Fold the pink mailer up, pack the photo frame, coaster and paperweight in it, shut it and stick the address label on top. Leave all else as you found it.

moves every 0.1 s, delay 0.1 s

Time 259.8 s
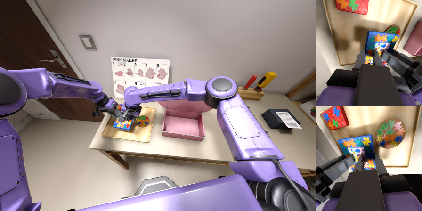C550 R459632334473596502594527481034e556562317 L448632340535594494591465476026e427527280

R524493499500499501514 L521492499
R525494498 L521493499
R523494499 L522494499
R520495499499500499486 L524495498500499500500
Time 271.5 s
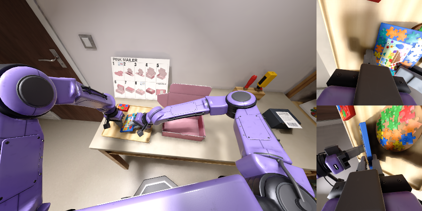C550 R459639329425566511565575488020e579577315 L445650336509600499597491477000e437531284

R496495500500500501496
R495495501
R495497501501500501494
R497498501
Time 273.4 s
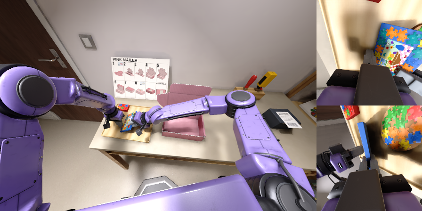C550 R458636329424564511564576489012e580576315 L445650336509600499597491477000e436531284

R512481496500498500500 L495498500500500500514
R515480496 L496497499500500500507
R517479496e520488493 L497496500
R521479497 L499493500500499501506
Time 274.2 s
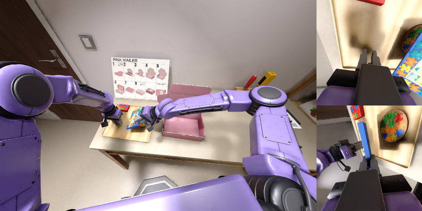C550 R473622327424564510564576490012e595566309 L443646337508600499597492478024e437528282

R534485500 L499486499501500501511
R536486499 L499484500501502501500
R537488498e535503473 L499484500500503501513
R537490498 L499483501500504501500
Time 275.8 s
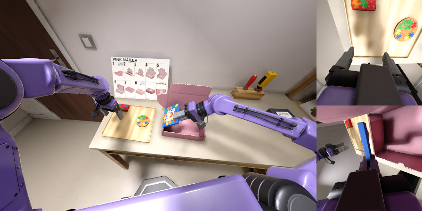C550 R525615325425566509565575489012e630573265 L441626337501600500593499464091e440518272

R518511501 L498495501501502502503
R510515503 L498496500
R505517504 L498497499500502501500
R502513503
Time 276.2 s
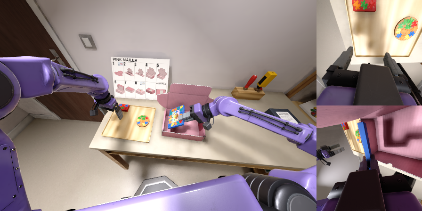C550 R529620326426567509566574489012e631575262 L441624337499600501593501462094e441517271

R501506501
hold
hold
hold
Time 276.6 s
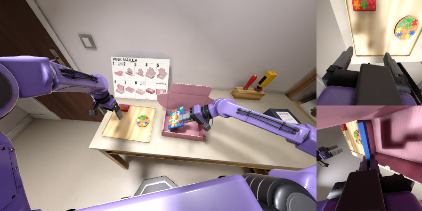C550 R530621326426567509566574489012e631575263 L441624337499600501592501462094e440517271

R501504501
R501509502
R502514503
R502517503
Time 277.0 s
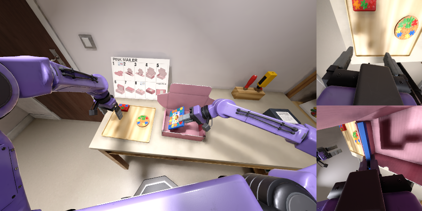C550 R530624327426567509566574489012e631575263 L441624337499600501592501462094e440517271

R502518502500500499500
R502519502
R501519501
R500518501
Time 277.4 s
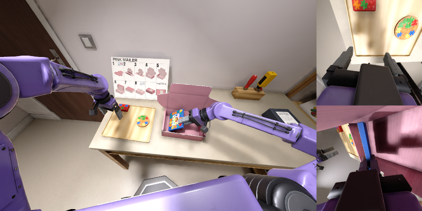C550 R531631328427567509567574489012e630575265 L441624337499600501592501462094e440517271

R499516499500500499500
R499512499
R499507499
R500503499
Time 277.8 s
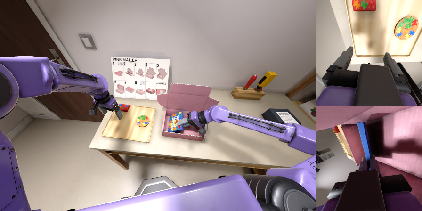C550 R530636328427568509567573489012e630575267 L441624337499600501592501462094e440517271

hold
hold
hold
R499499500500500500514
R498498500500500500509
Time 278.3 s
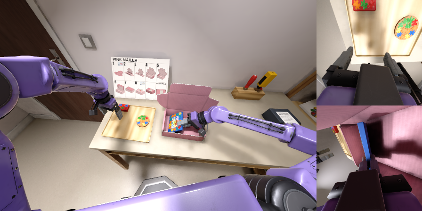C550 R531637327427568509567573489012e630575267 L441624337499600501592501462094e440517271

R498498500
R499499500500500499505
R500500500500500498500
R501502500500500496510
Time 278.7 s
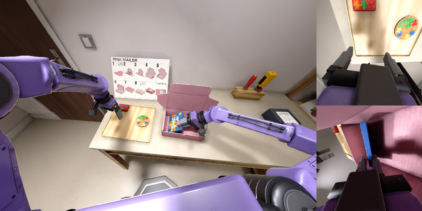C550 R530636327428569509568573489026e630575268 L441624337499600501592501462094e440517271

R502503500499500496500
R503504500499500495506
R504505500499500495500
R503505499499500495505
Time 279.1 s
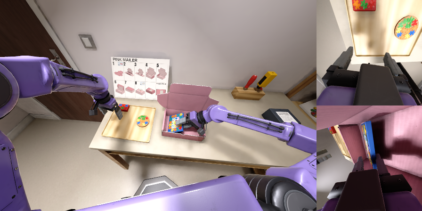C550 R531637327432573508572569488038e629575269 L441624337499600501592501462094e440517271

R503504499499500495500
R503504499499500494505
R502504499499500494500
R502505499499500494504
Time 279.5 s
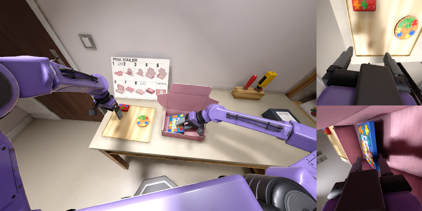C550 R532639327437577507576563488048e629574270 L441624337499600501592501462094e440517271

R502505499499500494500
R502505500500500494504
R502505500500500495500
R501505500499500495503
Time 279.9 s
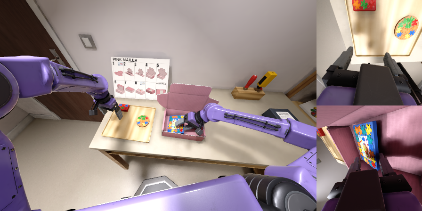C550 R532641327443582507581558487056e628573272 L441624337499600501592501462094e440517271

R502505500499500495500
R502505500499500495500
R502505499499500495500
R502505499499500496500
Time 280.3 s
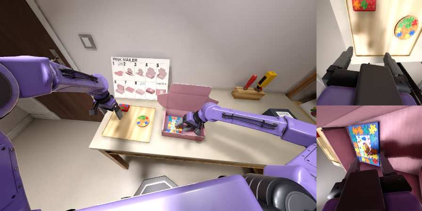C550 R533643327448585505584552486059e627573275 L441624337499600501592501462094e440517271

R502505499500500496500
R502506500500500497500
R502504499500500497500
R502503499499500498500
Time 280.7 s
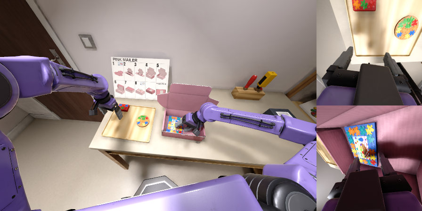C550 R534645327452588505586548486059e626573276 L441624337499600501592501462094e440517271

R503501499
R503500500500500499500
R505500500500500499500
R505500499
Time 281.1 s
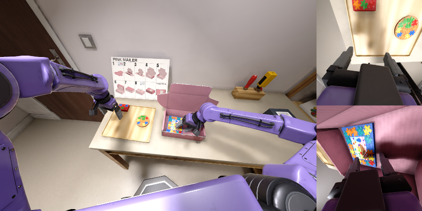C550 R535646327454588505587547486059e626573276 L441624337499600501592501462094e440517271

R506500498500500499500
R505499499500500499500
hold
hold
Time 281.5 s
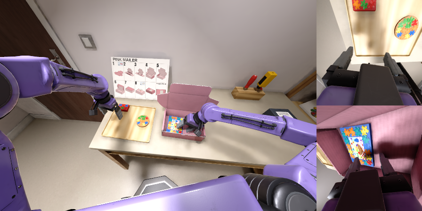C550 R537646326454589504588546486059e627573275 L441624337499600501592501462094e440517271

R500500500
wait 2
R503491498500500498505 L500500507502499500500
R505482496499500496500 L499500514503498500500
R505473496499500494500 L500500520503497500500
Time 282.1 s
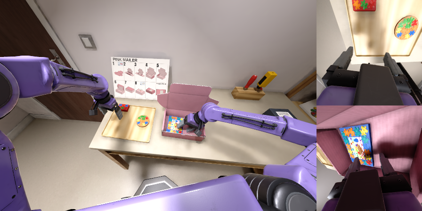C550 R537644326456590504588544486064e628572273 L441624338499600502593501462094e440518272

R501469497499500494503 L500500522503496499500
R495464499499500493500 L500501524504496499500
R489461499498500492504e492489518 L499503526505496499500
R483467498498500491500 L500505527506496499500
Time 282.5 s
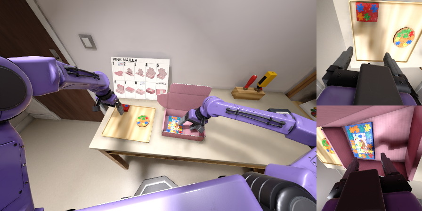C550 R537632325463593503592537485071e626569275 L441624347500600506594502467094e440521276

R478477498498500491505 L500505527506496498500
R471487501498500492500 L500506525506495498500
R464492503498500492505 L499506524506495499500
R455495505499500493500 L500507522506495499500
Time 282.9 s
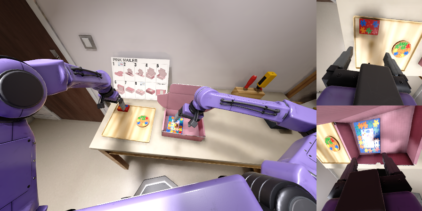C550 R529625325474596501595526484081e618563289 L441627357501599513596502473094e439526280

R449497506499499493504 L500508521506495499500
R447497507499499493500e443480543 L501508517505495498500
R447499508499500493503 L501508514504496499500
R448502508499500494500e440490531 L502508511503498499500
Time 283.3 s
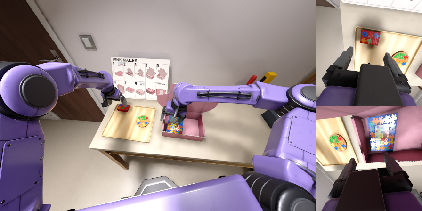C550 R510624327484599499597516484088e598555305 L441629364502598519598502479094e440530283

R449507508500500495503 L502509510
R452512507500500495500e443501521 L503510509
R455515508500500495503 L502511508
R458518507499500496500 L501512507
